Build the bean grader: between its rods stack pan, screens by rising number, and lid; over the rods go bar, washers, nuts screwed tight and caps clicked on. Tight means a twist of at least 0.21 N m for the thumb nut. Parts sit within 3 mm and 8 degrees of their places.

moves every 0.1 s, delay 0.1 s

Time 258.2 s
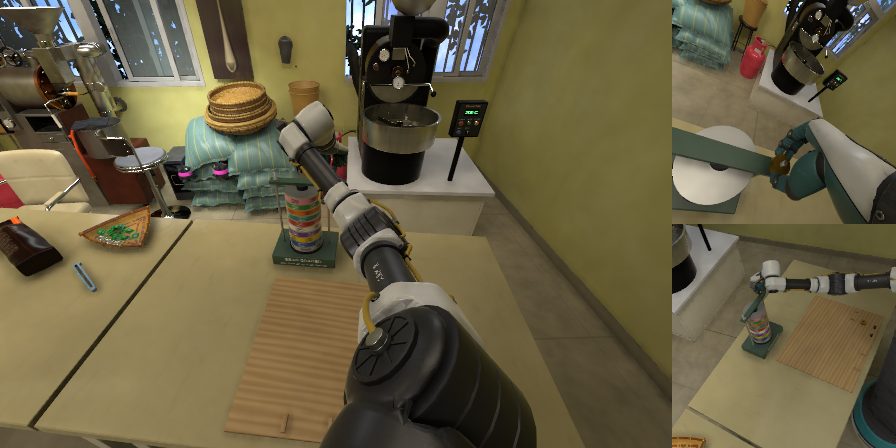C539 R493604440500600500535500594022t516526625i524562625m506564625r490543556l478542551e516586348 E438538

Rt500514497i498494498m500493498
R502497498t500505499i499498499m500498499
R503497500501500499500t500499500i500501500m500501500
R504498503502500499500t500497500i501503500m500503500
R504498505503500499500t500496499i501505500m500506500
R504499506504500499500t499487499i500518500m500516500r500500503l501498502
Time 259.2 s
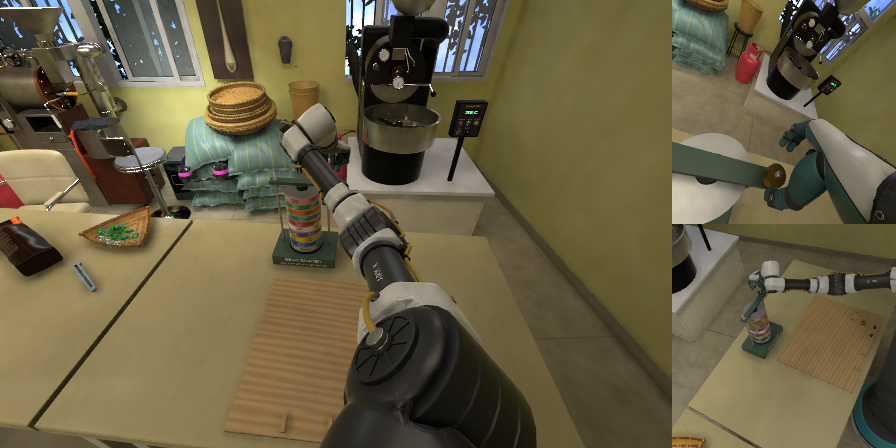C539 R496604444502600505535494594065t515504624i524583625m506583625r490541561l478540555e516586348 E438538

R500498498t499501500r500500502l500500502
Rt500504501r500500502
Rt500505501
R499498499t501506501r500499501l501500501
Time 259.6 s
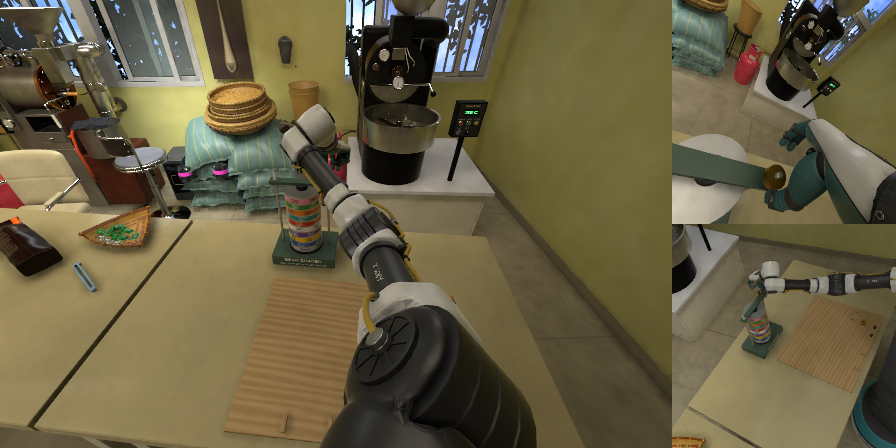C539 R496604445503600506535493594066t514504624i524584625m506584625r490541564l478540558e516586348 E438538

R497498500t501506500r500499501l501500501
R495498502t501507500
R494498503r500500501l500500501
R495498504t502508500
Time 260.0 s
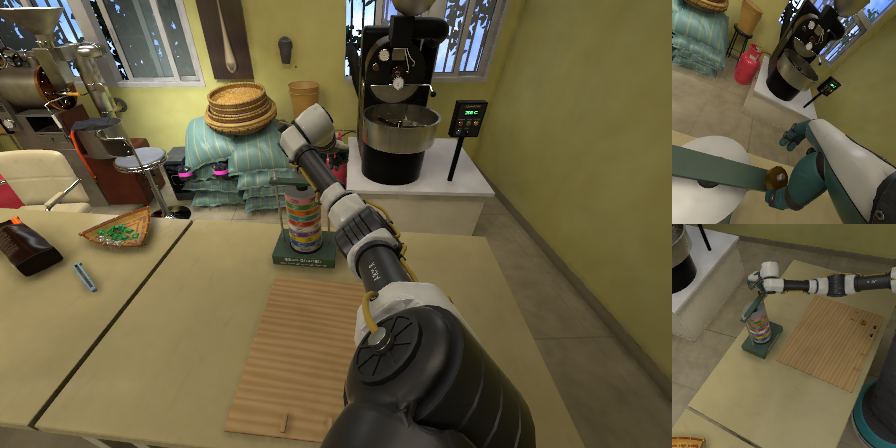C538 R494604446503600506535493594064t514505624i524584625m506584625r490540565l479539559e513586348 E438538

R497498505
R498498506t503509501
R499498506t502511501
R501498506
